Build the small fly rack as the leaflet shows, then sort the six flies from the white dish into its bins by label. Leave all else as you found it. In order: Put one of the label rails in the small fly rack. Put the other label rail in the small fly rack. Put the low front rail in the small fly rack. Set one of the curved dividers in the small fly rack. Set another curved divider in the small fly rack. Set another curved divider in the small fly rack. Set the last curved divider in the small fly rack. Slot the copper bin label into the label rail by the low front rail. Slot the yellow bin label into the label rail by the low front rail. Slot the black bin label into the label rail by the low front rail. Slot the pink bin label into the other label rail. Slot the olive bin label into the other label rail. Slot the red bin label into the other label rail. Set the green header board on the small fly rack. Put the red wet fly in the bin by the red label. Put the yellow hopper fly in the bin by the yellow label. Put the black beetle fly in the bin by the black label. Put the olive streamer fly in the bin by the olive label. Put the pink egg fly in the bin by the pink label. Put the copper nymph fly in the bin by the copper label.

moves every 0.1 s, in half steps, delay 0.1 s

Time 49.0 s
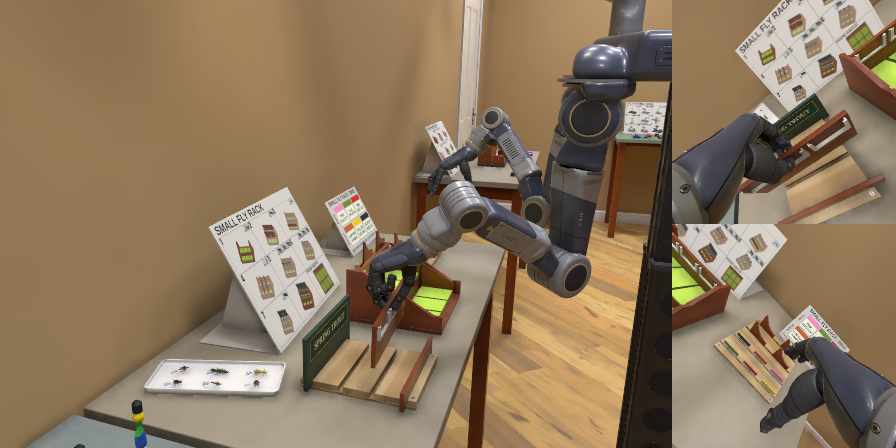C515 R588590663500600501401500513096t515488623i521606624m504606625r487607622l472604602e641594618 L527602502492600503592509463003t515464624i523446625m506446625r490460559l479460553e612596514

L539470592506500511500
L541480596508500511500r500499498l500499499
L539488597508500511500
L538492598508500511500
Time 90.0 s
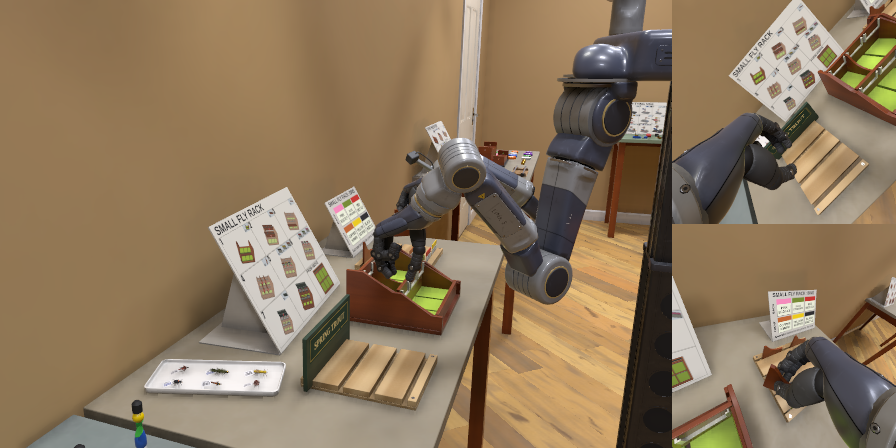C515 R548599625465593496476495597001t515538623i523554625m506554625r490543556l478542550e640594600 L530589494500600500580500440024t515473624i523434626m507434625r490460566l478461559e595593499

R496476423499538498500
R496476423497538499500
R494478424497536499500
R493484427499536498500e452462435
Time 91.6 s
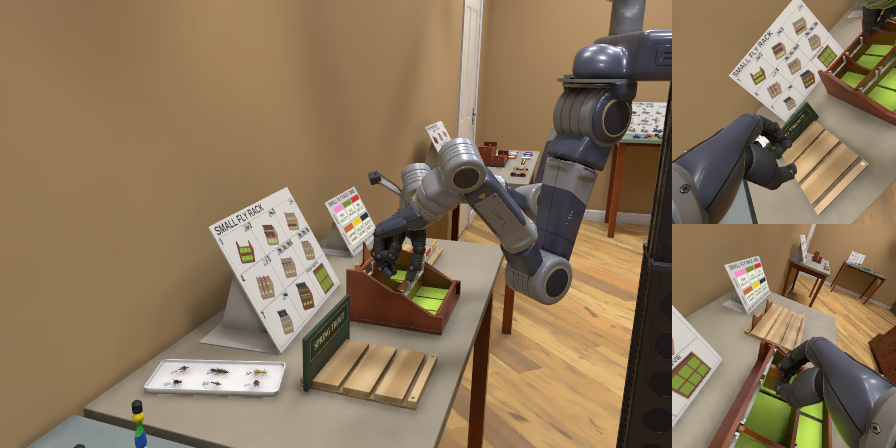C515 R538607590470594517539496592001t515538623i523554625m506554625r490543556l478542550e617577573 L530589494500600500580500440024t515473624i523434626m507434625r490460566l478461559e595593499

hold
R505500504
R503502510497498499500
R499504512
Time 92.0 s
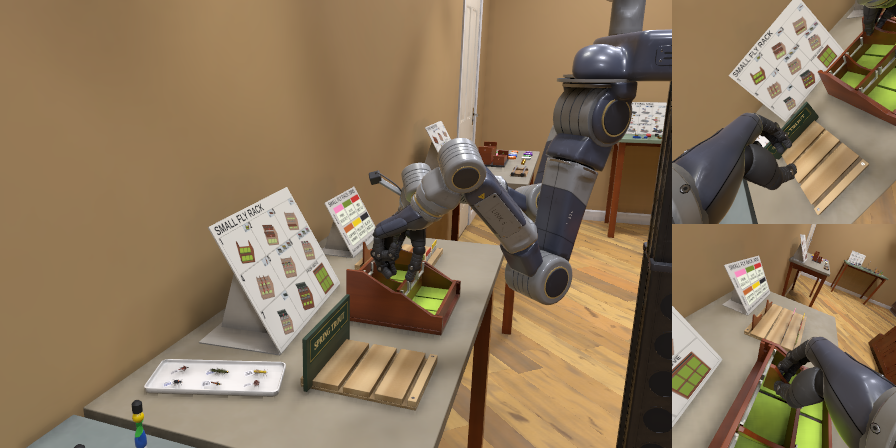C515 R538607590470594517539496592001t515538623i523554625m506554625r490543556l478542550e617577573 L530589494500600500580500440024t515473624i523434626m507434625r490460566l478461559e595593499

R496504509497498499500
R496504505
R496506505
R499512503
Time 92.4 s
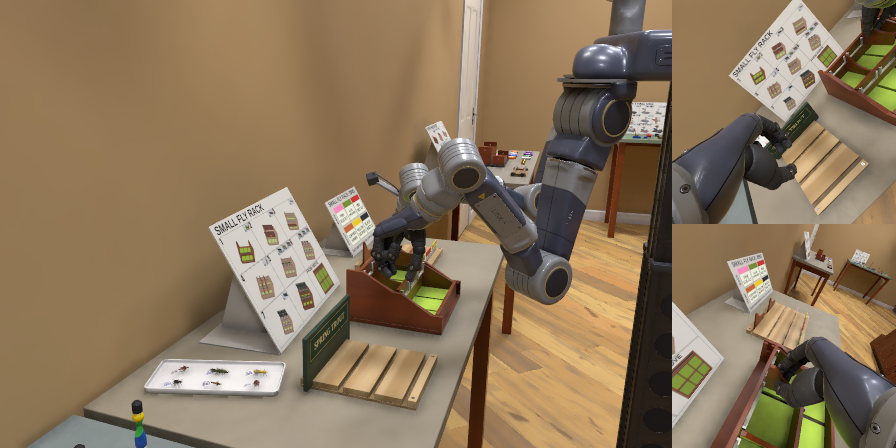C515 R537608591470594515538497593001t515538623i523554625m506554625r490543556l478542550e617577574 L530589494500600500580500440024t515473624i523434626m507434625r490460566l478461559e595593499

R501518502
R503526501
R504532503
R504530503
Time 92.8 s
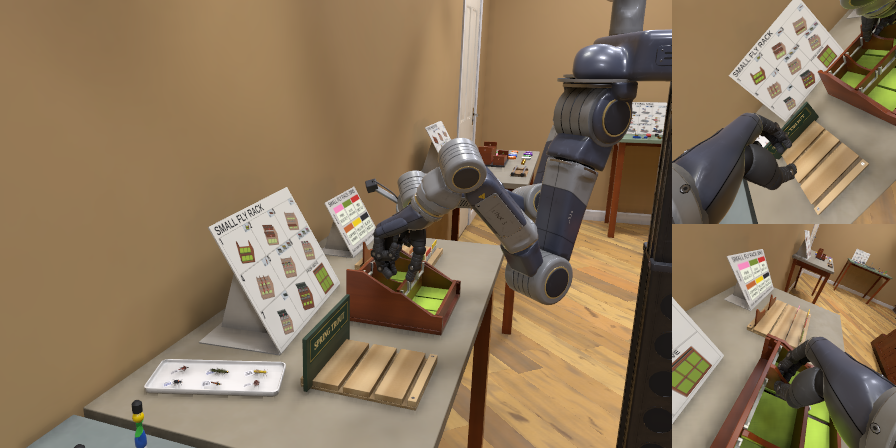C515 R536614592470594515538497593001t515538623i523554625m506554625r490543556l478542550e617578575 L530589494500600500580500440024t515473624i523434626m507434625r490460566l478461559e595593499

R503520501
R503510501
hold
R503500501
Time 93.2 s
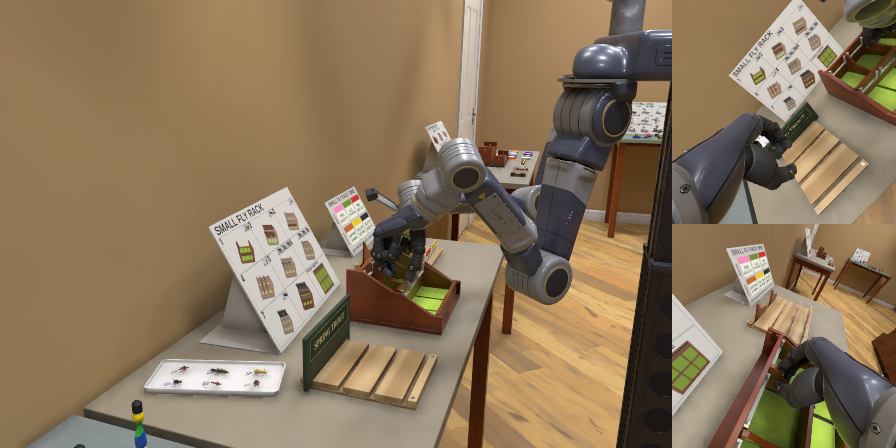C515 R536617592470594515538497593001t515538623i523554625m506554625r490543556l478542550e618578575 L530589494500600500580500440024t515473624i523434626m507434625r490460566l478461559e595593499

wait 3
R502500499
R502504499
R503508501
R503510501
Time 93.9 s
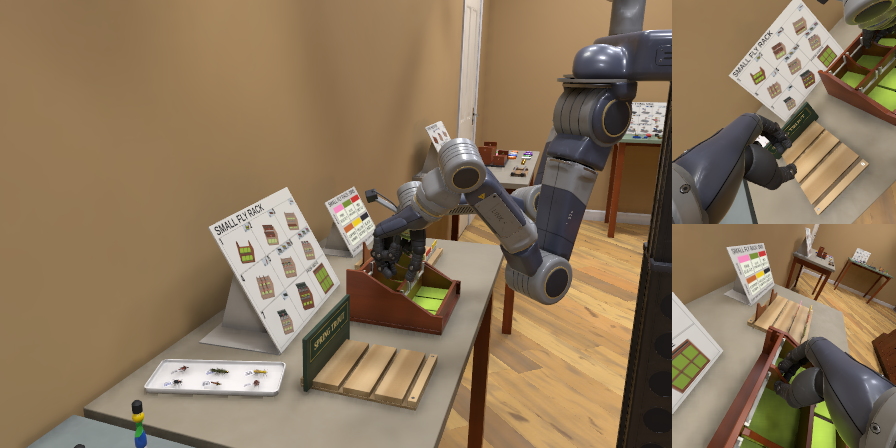C515 R536619591470594515538497593001t515538623i523554625m506554625r490543556l478542550e618578575 L530589494500600500580500440024t515473624i523434626m507434625r490460566l478461559e595593499

R503510501
R504510503
R504510503
R503508501
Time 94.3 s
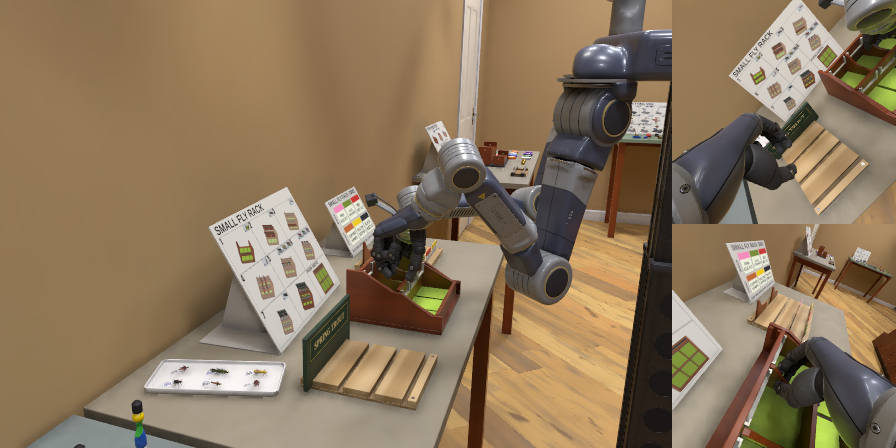C515 R536621592470594515538497593001t515538623i523554625m506554625r490543556l478542550e618579575 L530589494500600500580500440024t515473624i523434626m507434625r490460566l478461559e595593499

R503498501
hold
hold
hold
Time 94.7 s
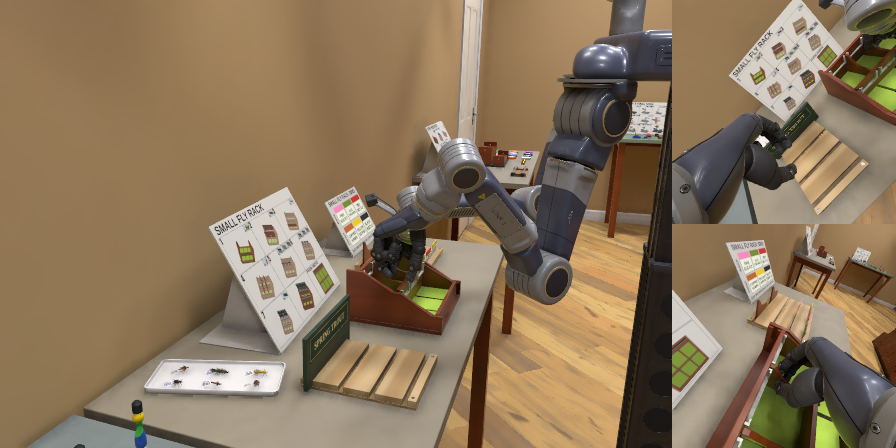C515 R536621592470594515538497593001t515538623i523554625m506554625r490543556l478542550e618579575 L530589494500600500580500440024t515473624i523434626m507434625r490460566l478461559e595593499

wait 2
R503498501t501513496i499493498m499493497
R503496501t500504499i500498499m500498499
Rt500499500i500501500m500501500
Rt500498500i500502500m500502500
Rt500497500i500503500m500503500
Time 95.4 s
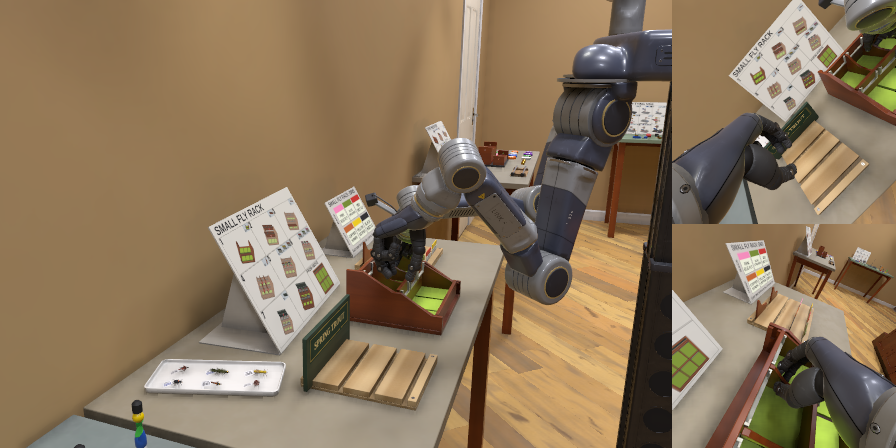C515 R536620592470594515538497593004t515536624i524555625m506555625r490543556l478542550e618579575 L530589494500600500580500440024t515473624i523434626m507434625r490460566l478461559e595593499

Rt500496500i500504500m500504500
Rt500493500i500508500m500509500r500498504l500498503
Rt500495500r500499504l500499503
Ri500505500r500498507l501498506
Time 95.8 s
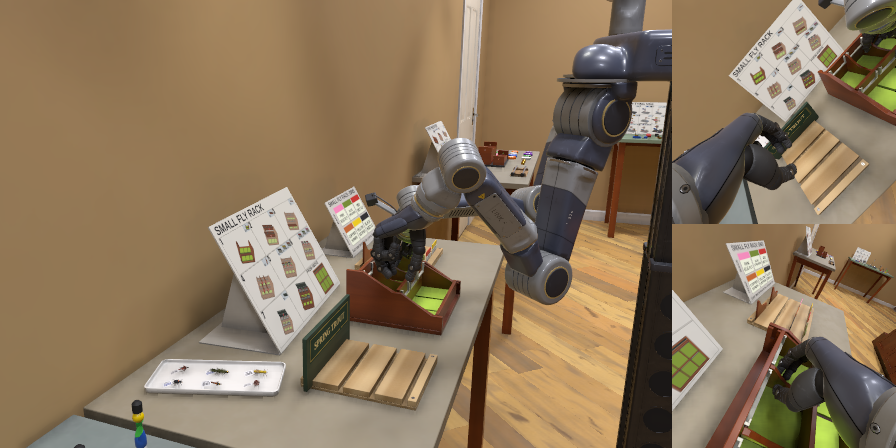C515 R536620592470594515538497593018t515530624i524563625m506563625r490541559l478540553e618579575 L530589494500600500580500440024t515473624i523434626m507434625r490460566l478461559e595593499

Rl501499503
R503494501t500499500r500500504
R503482501r500500502l500500502
R504462500r500500502
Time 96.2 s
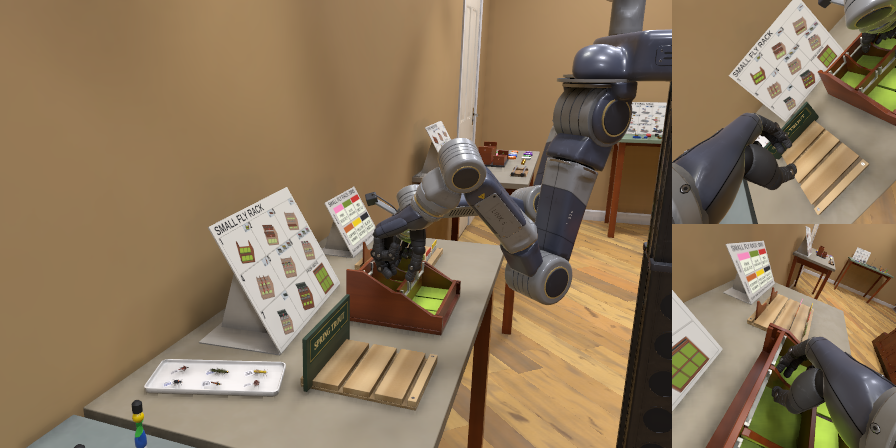C515 R536619592470594515538497593021t515529624i524565625m506565625r490541564l479539556e618579575 L530589494500600500580500440024t515473624i523434626m507434625r490460566l478461559e595593499

R504440500r500500502
R504434507500494500500t500501500m500499500l501500502
R499446523500484500500t501507499i500498500m500497499r500500499l501500501
R494464541500474500500t500501500i500501500m500499500r500500501l500500501
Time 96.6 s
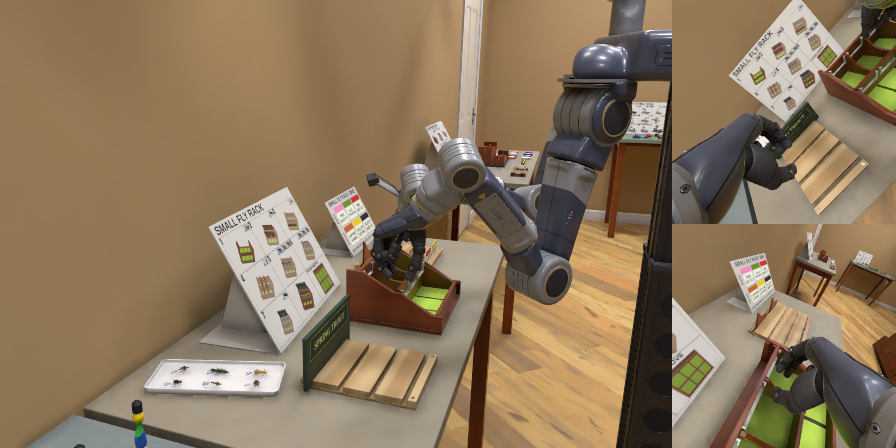C515 R536607592469594514534498594020t515529624i524565625m506565625r490541566l479539559e617578575 L530589494500600500580500440024t515473624i523434626m507434625r490460566l478461559e595593499

R492482554500468500500t500507498i499497499m500496498r500500499l500500499
R492494558499466498500t499497501i500500501m500501501r500500501l500500501
R495498559498464501500i500500501
R495498559498464501500
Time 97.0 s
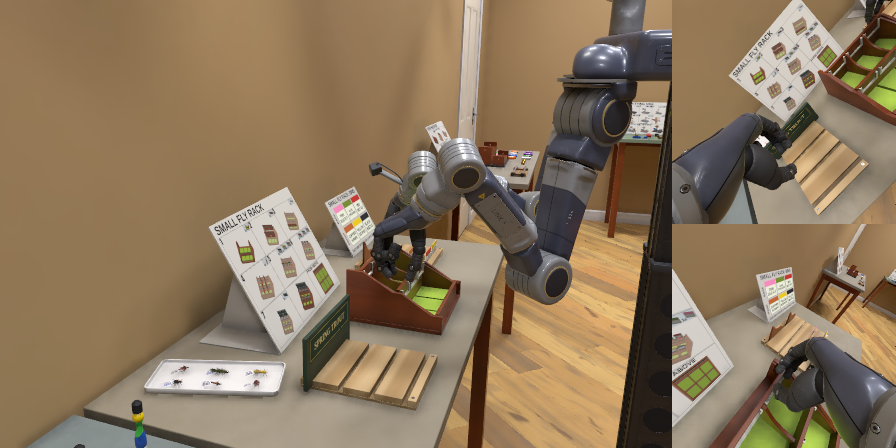C515 R534604604468595505510498599015t515532623i523563625m506563625r490540566l479539559e621583581 L530589494500600500580500440024t515473624i523434626m507434625r490460566l478461559e595593499

R493498556500464500500m500501500
R492498554500464500500
R495502555498464501500
R493504556498464501500
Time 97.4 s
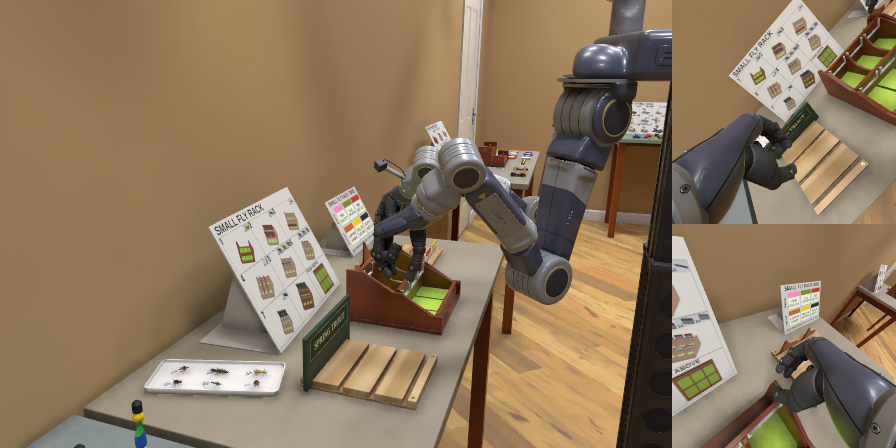C515 R532604615468595495482499598019t515530624i523564626m506564625r490540566l479539560e625588588 L530589494500600500580500440024t515473624i523434626m507434625r490460566l478461559e595593499

R493504556500464500500
R492502558501464502500
R491504557499464503500
R493504556498464501500
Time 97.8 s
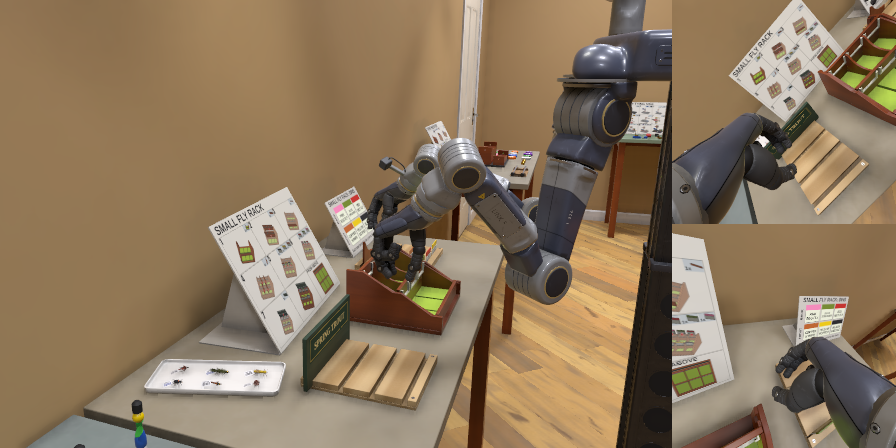C515 R530605628471595486456500590019t515530624i523564626m506564625r490540566l479539560e627590594 L530589494500600500580500440024t515473624i523434626m507434625r490460566l478461559e595593499

R494506557500464500500
R494506557500464500500
R493506556498464501500
R493506556498464501500
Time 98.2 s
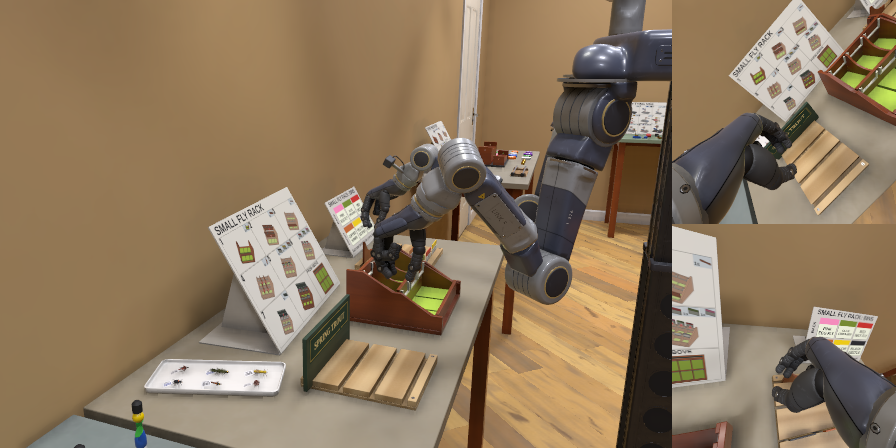C515 R527607641477594476430501572019t515530624i523564626m506564625r490540566l479539560e623588602 L530589494500600500580500440024t515473624i523434626m507434625r490460566l478461559e595593499

R490508555500464500500
R490510555501464502500
R490514555501464502500
R491526548500468500500
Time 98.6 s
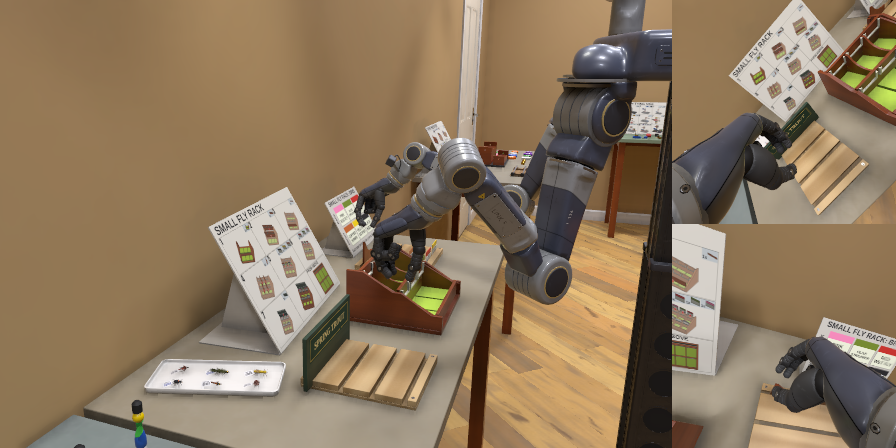C515 R525609651483594471415501553019t515530624i523564626m506564625r490540566l479539560e617585608 L530589494500600500580500440024t515473624i523434626m507434625r490460566l478461559e595593499

R495542534500478500500
R501548520500486500500
R504540507
R503526501501500502500
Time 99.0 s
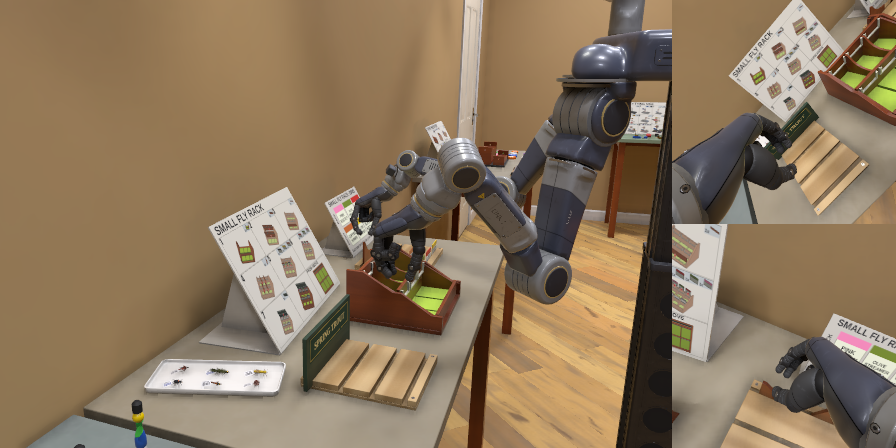C515 R524619658488594468408502539019t515530624i523564626m506564625r490540566l479539560e613582616 L530589494500600500580500440024t515473624i523434626m507434625r490460566l478461559e595593499

hold
hold
hold
hold
R505502497500500504500
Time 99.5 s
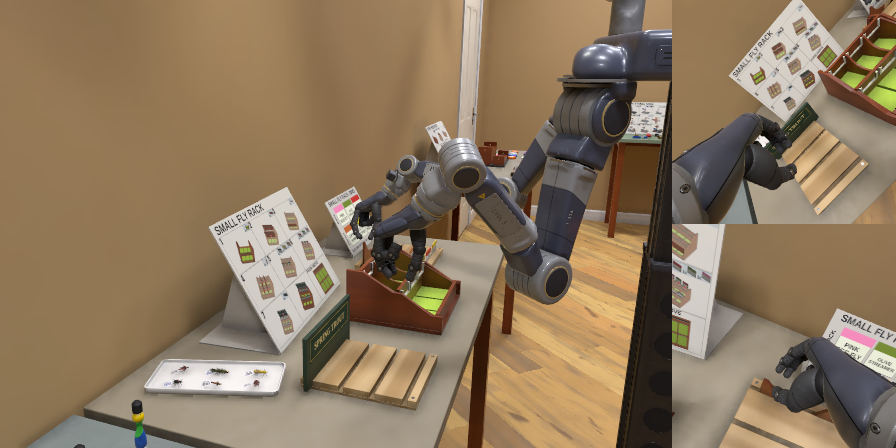C515 R524620658488594469408501539019t515530624i523564626m506564625r490540566l479539560e614582616 L530589494500600500580500440024t515473624i523434626m507434625r490460566l478461559e595593499

R509508495502500508500
R509520495504500507500e510510486
R507530496503500505500
R504536498500500504500
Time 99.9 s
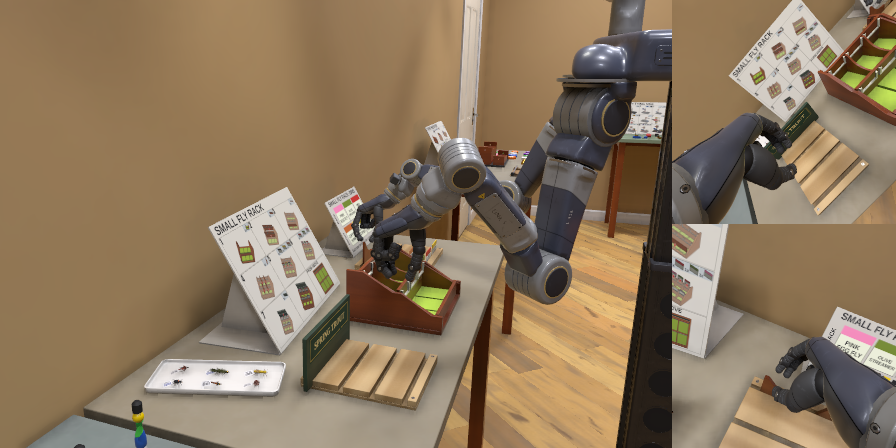C515 R525623657484594470408497539019t515530624i523564626m506564625r490540566l479539560e616584614 L530589494500600500580500440024t515473624i523434626m507434625r490460566l478461559e595593499

R502536499
R503528501
R503516501t500505500i500495500m500496500
R502508499i500494500m500495500
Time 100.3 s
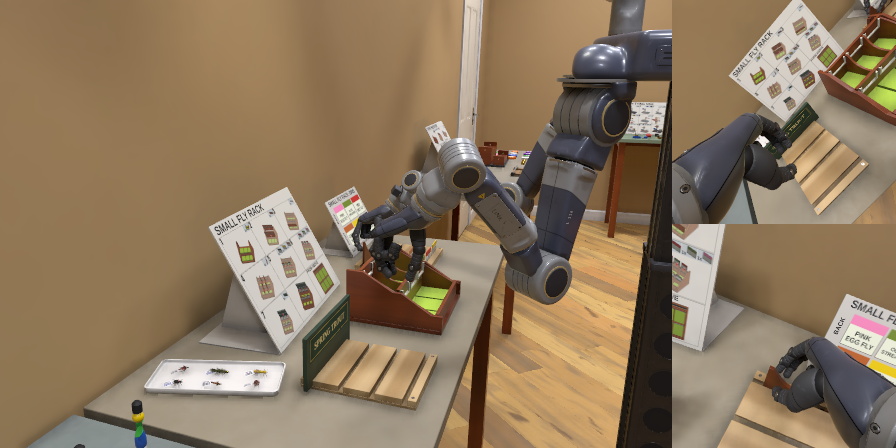C515 R525630657482594470408495539019t515530624i523564626m506564625r490540566l479539560e617585614 L530589494500600500580500440024t515473624i523434626m507434625r490460566l478461559e595593499

Rt500505500i500494500m500495500
Rt500505500i500494500m500495500
Rt500505500i500494500m500495500
Rt500505500i500493500m500495500
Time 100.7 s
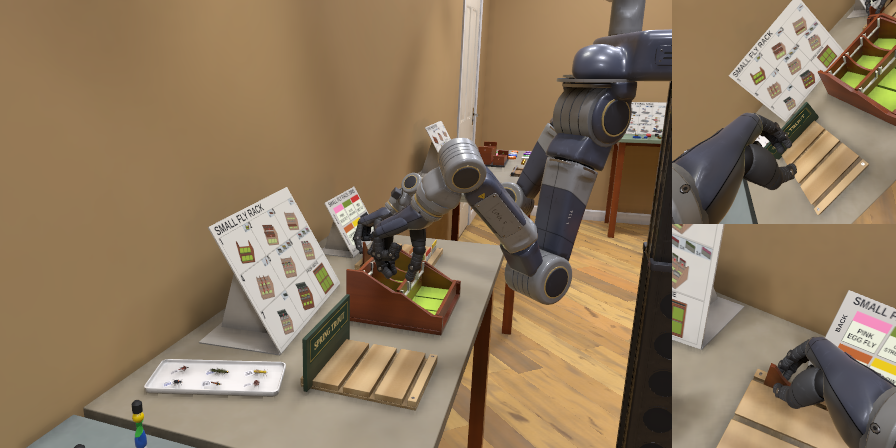C515 R525631657482594470408495539006t515536625i524556626m506558625r490540566l479539560e617585614 L530589494500600500580500440024t515473624i523434626m507434625r490460566l478461559e595593499

Rt501500500i500498499m500495500
Rt500503499i500496499m500499500
R503500501t501511497i499494498m500497498r500500499l500500499
R503498501t502519493i498491497m500495496r500500497l500500497
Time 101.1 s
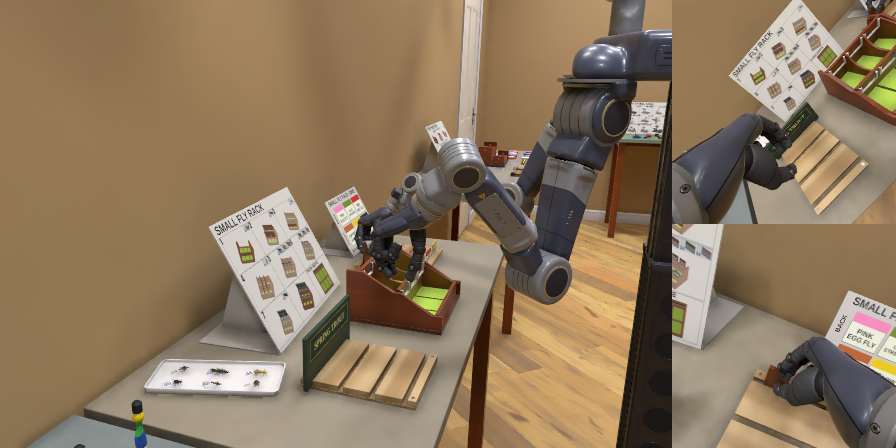C515 R525631657482594470408495539003t515535625i524554626m506554626r490540566l479539560e617585614 L530589494500600500580500440024t515473624i523434626m507434625r490460566l478461559e595593499

R502486499t502523491i497488495m499491495l501500497
R502470499r500500497
R502450499i496487495r500500497l501501498
R503432496i496488495l501500498
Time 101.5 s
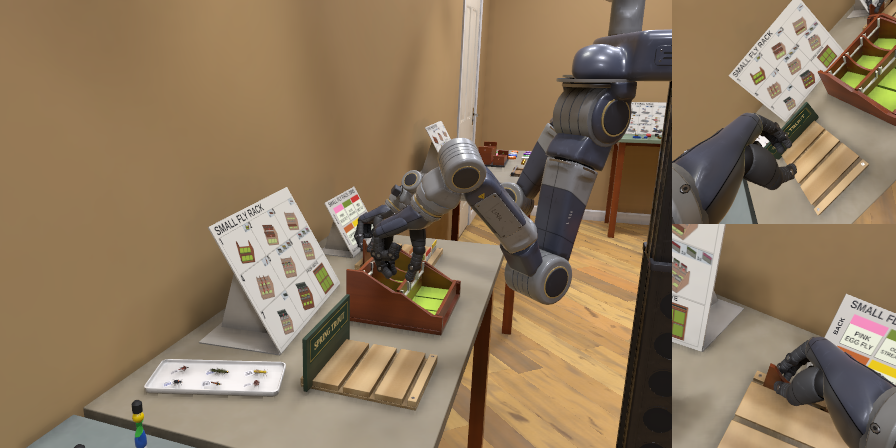C515 R525627657482594470408495539000t514538625i525553626m506554625r490540563l479539557e617585613 L530589494500600500580500440024t515473624i523434626m507434625r490460566l478461559e595593499

R504414495500500500500r500500497l500500498
R511404490500504500500r500500497l500500498
R518410466500516500500
R526426441500526500500t504522491r500501497l500501498
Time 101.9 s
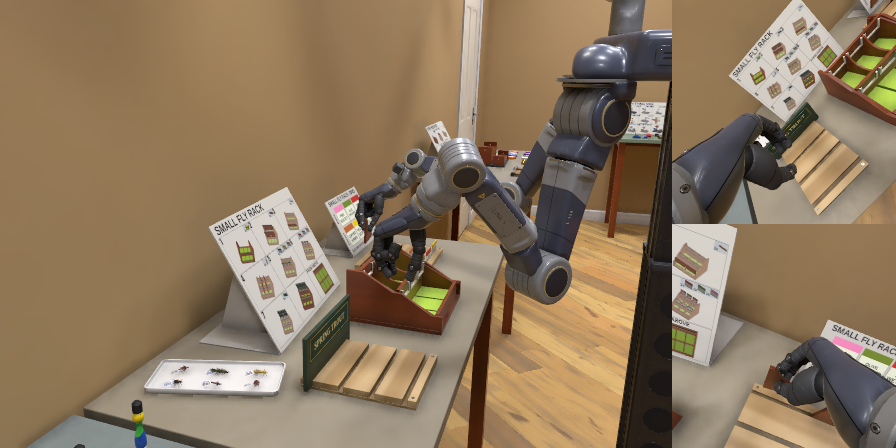C515 R526611656481594471409494541000t514538625i525552626m506555625r490540560l479540554e616584613 L530589494500600500580500440024t515473624i523434626m507434625r490460566l478461559e595593499

R531448425499532498500
R533468420499536498500
R533480420497536499500r499501499l500501499
R534488422497536499500
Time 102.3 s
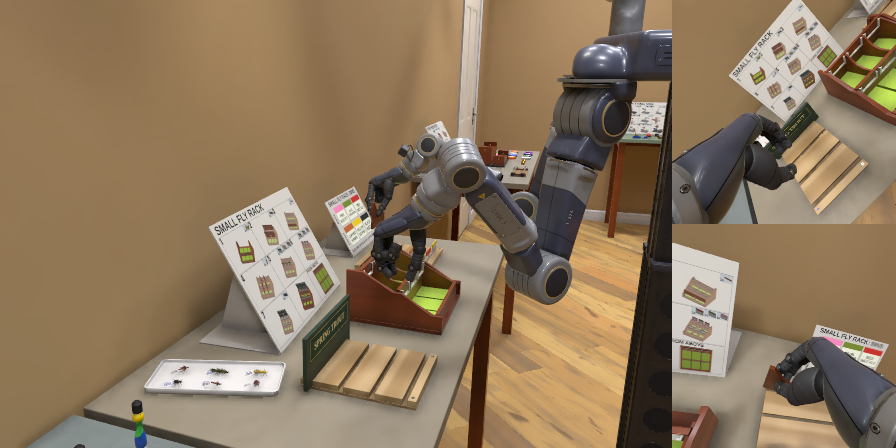C515 R532598641475594476421495561000t514538625i525552626m506555625r491541557l479541552e624589603 L530589494500600500580500440024t515473624i523434626m507434625r490460566l478461559e595593499

R534494422500536500500
R534496422500536500500m500490495r500501499
R534496422499536498500
R533496420499536498500
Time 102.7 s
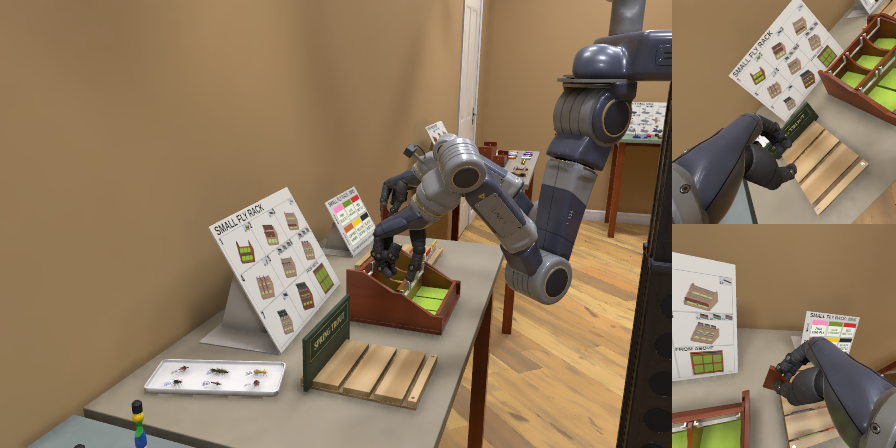C515 R539596622468594484443495582000t514538625i525552626m507555625r490542556l478541551e636593596 L530589494500600500580500440024t515473624i523434626m507434625r490460566l478461559e595593499

R533496420500536500500
R531496421500536500500
R529494422499536498500
R531494421499536498500e482486457
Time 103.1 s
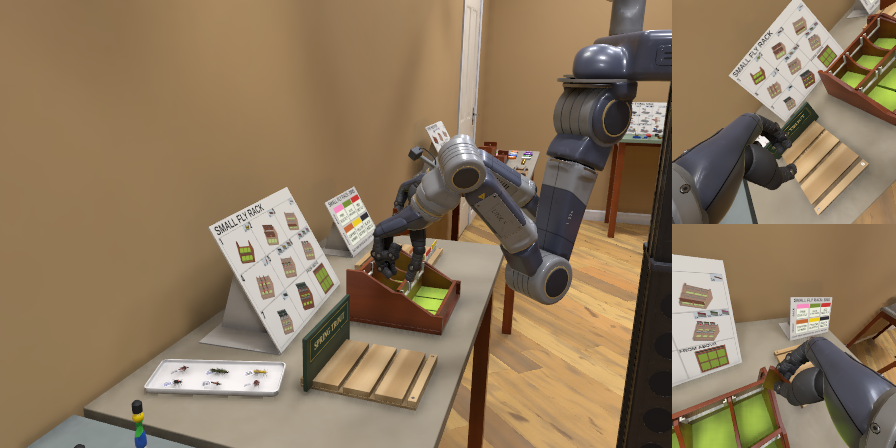C515 R545595607465593492465495594000t515538625i525552626m507555625r490542556l478541551e637593593 L530589494500600500580500440024t515473624i523434626m507434625r490460566l478461559e595593499

R533494420499536498500
R533496420499536498500
R532496423499536498500
R531496421499536498500t505522491e488470434
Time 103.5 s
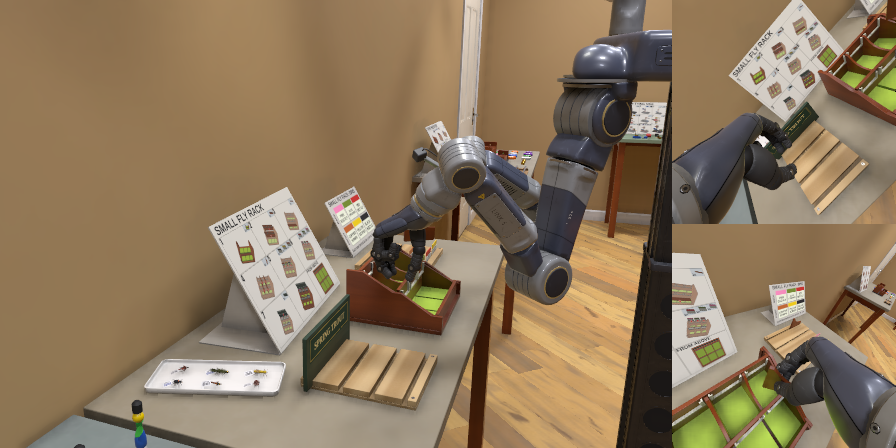C515 R551593590464593501492496600000t515538625i525552626m507555625r490542556l478541551e634590584 L530589494500600500580500440024t515473624i523434626m507434625r490460566l478461559e595593499

R527500423500536500500e505460410
R526508425500536500500e515450400
R523522427499536498500e513446408
R517536433499534498500e506446425
